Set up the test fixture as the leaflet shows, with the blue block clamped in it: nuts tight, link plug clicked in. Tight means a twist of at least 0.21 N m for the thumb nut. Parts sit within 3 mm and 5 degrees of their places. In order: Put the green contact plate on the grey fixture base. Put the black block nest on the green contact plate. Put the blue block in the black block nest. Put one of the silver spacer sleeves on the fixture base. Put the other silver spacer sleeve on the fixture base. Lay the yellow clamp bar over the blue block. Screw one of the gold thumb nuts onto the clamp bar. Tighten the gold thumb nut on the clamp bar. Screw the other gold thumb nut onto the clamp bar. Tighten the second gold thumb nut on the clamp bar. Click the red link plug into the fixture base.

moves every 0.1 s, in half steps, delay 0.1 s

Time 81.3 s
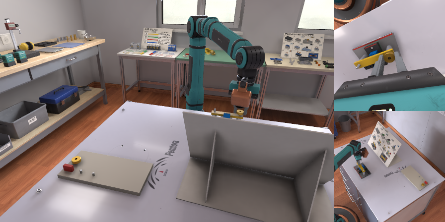C528 R577610452500600500585500448029

R499498501500654500500
R499498502500654500500
R499498502500652500500
R500498502500654500500
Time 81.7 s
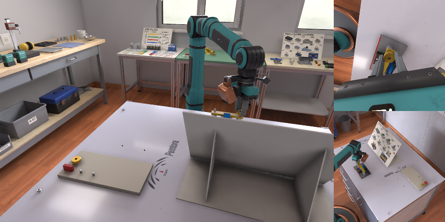C528 R577610452500600500522500402029

R498498502500654500500
R498498502500654500500
R499498503500642500500
R499498503500618500500
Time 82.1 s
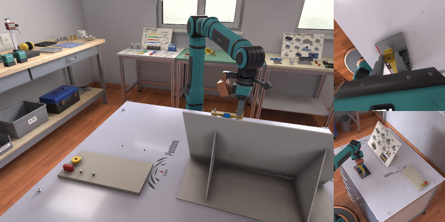C528 R577610452500600500445500417029

R499498501500586500500
R498498503500550500500
hold
hold
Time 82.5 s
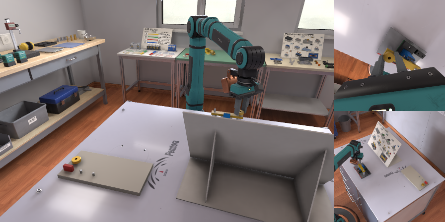C528 R577610452500600500410500457029

hold
hold
hold
R498498504500500500510
R498498504500500500507
